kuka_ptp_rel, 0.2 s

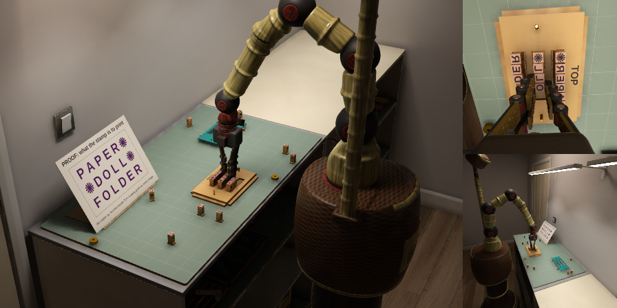R joints -3 3 47 103 0 28 -85, 467 26 971, -1 0 -100, 100 -2 -1, 15. Torso joints 331. Base. Camera -510 1759 2228, 42 -75 -51, -87 -49 0

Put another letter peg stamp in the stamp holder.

PTP_REL {A1 -0.13, A2 0.16, A3 -0.07, A4 -0.12, A5 -0.49, A6 0.26, A7 0.46}
GRIP(25.4)
